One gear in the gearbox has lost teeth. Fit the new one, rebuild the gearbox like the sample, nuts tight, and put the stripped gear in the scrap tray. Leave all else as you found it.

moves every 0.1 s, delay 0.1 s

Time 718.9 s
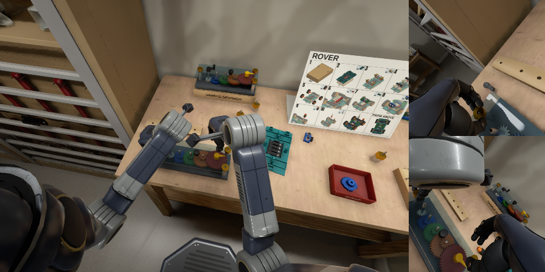C555 R508630335500600500477500597029t515525624i524569625m506569625r490540566l479539560e530627251 L456650344500600500583500445018t516469624i524437624m506437624r490460562l479460556e435629272 E512555

L500500499500527500500r500500497l500500498
L500501499500536500500t500484495i499506498m500507497l500500498
L500500498500539500500t500487496i499505499m500506498r500499497l500499498
L501500499500538500500t500484495i499506498m500507497l500499498
L501500500501538500500t500482494i499508498m500509497r500499498l500499498
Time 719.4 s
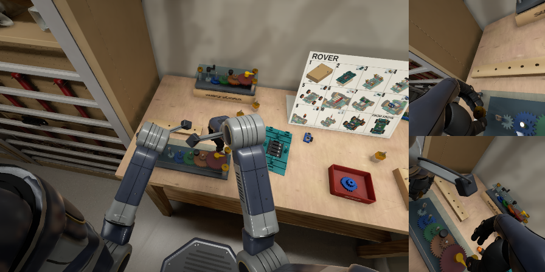C555 R508630335500600500477500597029t515525624i524569625m506569625r490540566l479539560e530627252 L456651345500600499534499406018t516469624i523437625m506437624r490459558l479459553e446632252 E512555

L501500500501540500500r500499498l500499498
L500500499501541500500t500481494i499508498
L500500500500541500500r500499499
L500500500500541500500e461499517
L500500500500541500500
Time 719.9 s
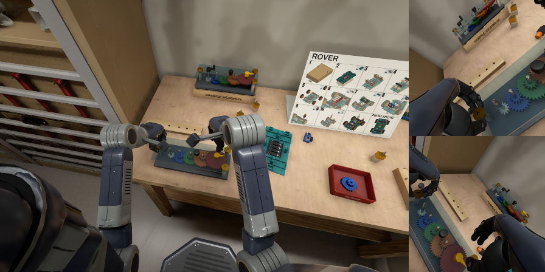C555 R508630335500600500477500597029t515525624i524569625m506569625r490540566l479539560e530627252 L456651345500600500458500409017t515470624i524439624m506438624r490458556l478458551e443632253 E512555

L500500500500540500500
L501500499500541500500
L501500499500541500500e453482530
L501500500500541500500
L501500499500541500500
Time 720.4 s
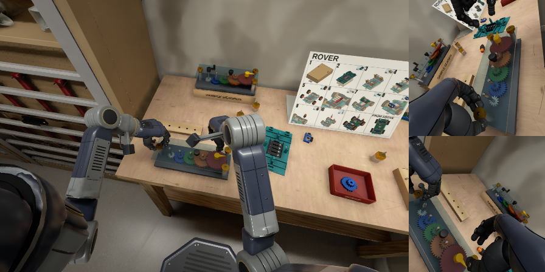C555 R508630335500600500477500597029t515525624i524569625m506569625r490540566l479539560e531627252 L457651345500600500406500465017t516470624i524439624m506438624r490458556l478458551e419624268 E512555

L501500499499541500500
L501500500499535500500
L501500500500526500500
L501500499500515500500
hold
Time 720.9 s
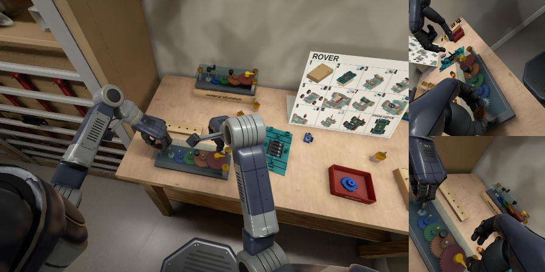C555 R508630335500600500478500597029t515525624i524569625m506569625r490540566l479539560e531627251 L457651345501600500402501520017t516470624i524438625m506438624r490458556l478458551e411615282 E512555

L502500500500501501500
hold
Lt499481494i499506498m500507497r499499500
Lt499491498i499503499m500503499
Lt500501500i500499500m500499500r500501500
Lt500502500i500498500m500498500r501501500
Lt500502500i500497500m500497500
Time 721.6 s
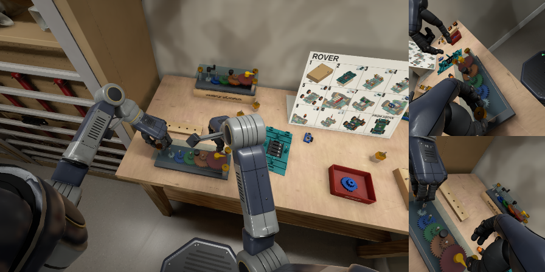C555 R508630335500600500477500597029t515525624i524569625m506569625r490540566l479539560e531627251 L457651345500600500402500521021t517473624i524437625m506437625r490458556l478458551e411615283 E512555

Lt499503500i500496500m500496500
hold
hold
L500499498m500499500r500500502l500501501
L500499498500493500500i500499501m500498501r499500504l500501503
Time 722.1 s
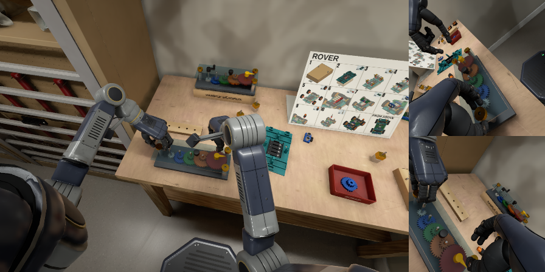C555 R508630335500600500477500597029t515525624i524569625m506569625r490540566l479539560e531627251 L457651345500600500402500521028t516476624i524433625m506433625r491458557l478459551e411615283 E512555

L501499498500483500500t499500500i500498501r499501503l500501503e501507486
L501499498500472501500r500501506l501501505
L500498498500461501500i500499500r500501505
L501498499500456500500l500500503
L501498499501455500500r500500502l500500502
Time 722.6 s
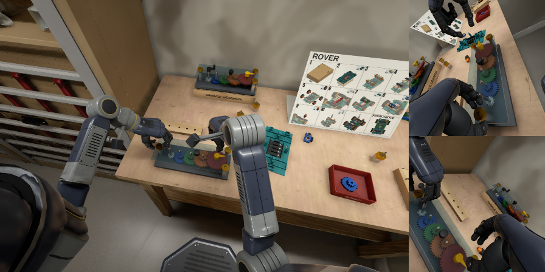C555 R508630335500600500477500597029t515525624i524569625m506569625r490540566l479539560e531627251 L457650345500600499407500463030t515476624i524431626m506431626r490460564l479460557e418624267 E512555

L501499499500455500500r500500502l500500502
L501499499500454500500
L501498499500454501500l500501501
L501498499500455501500
L501498499500456501500
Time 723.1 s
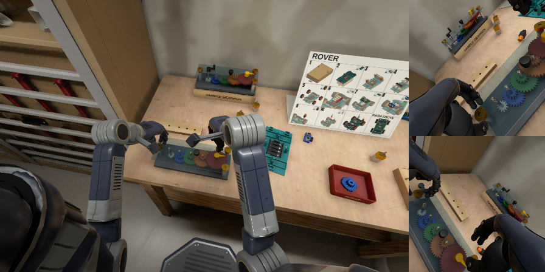C555 R508630335500600500478500597029t515525624i524569625m506569625r490540566l479539560e530627252 L456650345501600500470500405030t515476624i524431626m506431626r490460566l478461559e446632252 E512555

L501499499500457501500
L501499499500458501500
L501500498500460501500
L500501499500461501500
L500501499499460500500
